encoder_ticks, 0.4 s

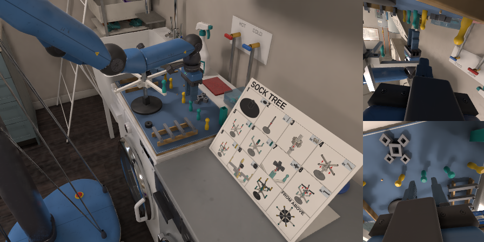R joints -9 38 54 0 -92 9, 642 -125 941, 0 0 -100, 0 -100 0, 36. L joints 6 13 58 98 -68 69, 593 63 972, 49 -87 0, 87 49 1, 0. Torso joints 793. Base. Camera 174 -983 1570, 35 71 -62, 90 -44 0
1944,2476,2664,2049,1006,2155,36,2115,2195,2710,3161,1277,2831,0,793,0,0,2048

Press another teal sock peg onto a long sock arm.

1944,2476,2663,2049,1006,2155,36,2112,2192,2707,3168,1289,2832,0,793,0,0,2048
